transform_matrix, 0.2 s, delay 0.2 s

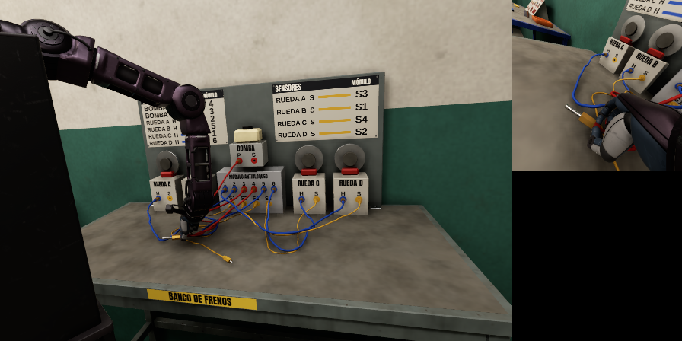R 104 -424 19, 18 26 -95, 89 -46 4, 0, tips 15 33 89, 16 50 91, 5 39 56, -8 35 48, -18 34 43. Base. Camera -701 -34 423, 72 -66 -22, -68 -73 -7
matrix: 0.424 0.887 0.184 0.104 0.847 -0.461 0.264 -0.424 0.319 0.044 -0.947 0.019; gripper: 0.000; thumb: 0.015 0.033 0.089; index: 0.016 0.050 0.091; middle: 0.005 0.039 0.056; ring: -0.008 0.035 0.048; little: -0.018 0.034 0.043
base: 0.000 0.000 0.000

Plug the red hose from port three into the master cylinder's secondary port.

matrix: 0.390 0.901 0.191 0.109 0.840 -0.433 0.326 -0.408 0.376 0.033 -0.926 0.024; thumb: 0.017 0.046 0.082; index: 0.018 0.038 0.084; middle: 0.005 0.039 0.054; ring: -0.008 0.035 0.047; little: -0.018 0.035 0.043
